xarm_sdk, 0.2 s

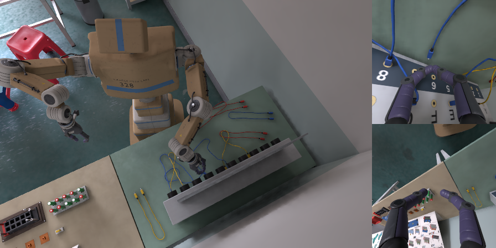R 370 -299 1083, 20 -5 -98, 26 97 0, 25, tips 0 -21 146, 0 21 146. L 541 300 864, 25 43 -87, -86 51 0, 0, tips 0 3 145, 0 -7 146. Base. Camera 730 169 2144, -34 4 -94, 11 99 1
right.set_servo_cartesian([370.3, -299.2, 1082.6, 179.9, 11.9, 165.0])
right.set_gripper_position(169)
right.move_thumb(0.0, -21.1, 146.2)
right.move_index(0.0, 20.6, 146.4)
left.set_servo_cartesian([540.8, 299.6, 864.1, 179.9, 30.0, -120.4])
left.set_gripper_position(0)
left.move_thumb(0.0, 2.5, 144.6)
left.move_index(0.0, -7.1, 146.2)
base.move(0.0, 0.0, 0.0)

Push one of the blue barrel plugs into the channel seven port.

right.set_servo_cartesian([370.1, -299.2, 1082.6, 180.0, 11.9, 165.1])
right.set_gripper_position(171)
right.move_thumb(0.0, -21.6, 146.2)
left.set_servo_cartesian([541.8, 299.9, 860.1, 180.1, 30.0, -120.6])
left.move_thumb(0.0, -22.6, 127.8)
left.move_index(0.0, 31.4, 118.7)
